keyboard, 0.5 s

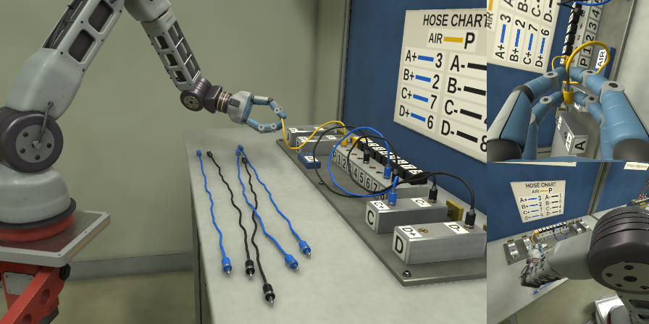R 102 272 1198, 94 25 -22, -31 90 -29, 1, tips 19 -8 148, 18 9 148, -18 14 146, -18 -12 146. Base. Camera 402, 0 32 95, 100 0 0

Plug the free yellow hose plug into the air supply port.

> d24 f3 s8 k35 q11 x1 thumb 0 -3 2 index 0 5 3 middle 0 5 2 ring 0 -5 2
